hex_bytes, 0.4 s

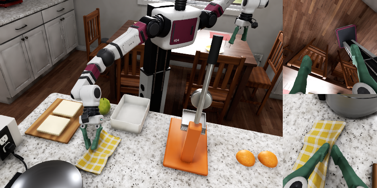R -158 661 553, 7 78 -63, -94 26 22, 5. L 590 428 1186, 0 100 0, -85 0 -53, 100. Camera 694, 3 58 81, 100 -6 0

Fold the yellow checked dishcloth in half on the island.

802828804800800800F1F800800800800800800000
